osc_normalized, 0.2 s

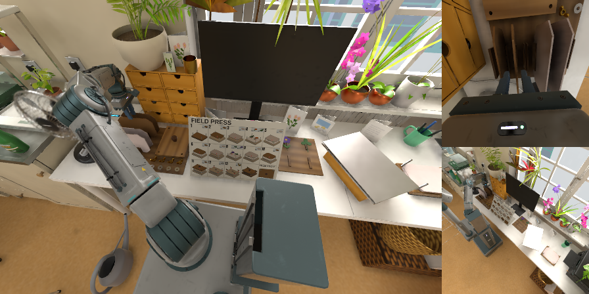R 503 -503 172, 0 0 -100, -5 100 0, 24. Base. Head -80 53. Camera -64 76 774, 10 -60 -80, -99 -17 0

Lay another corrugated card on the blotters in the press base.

[0.000, 0.002, -0.092, 0.000, 0.000, 0.000, 0.56, 0.000, 0.000, 0.000, 0.000, 0.000]
